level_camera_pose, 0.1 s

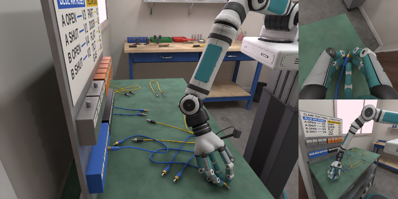R 237 496 437, 36 74 -56, -93 21 -32, 26, tips 0 -20 147, 21 -7 147, 12 17 147, -12 18 146, -19 -7 147. Base. Camera 520, 0 45 90, 100 -1 0
R559624359536574444407521468026t500500500i500500500m500500500r500500500l500500500 B500500500

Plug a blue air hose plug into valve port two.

R559625359536574444408521468012t500506500i492503499m496495499r504493500l500501499
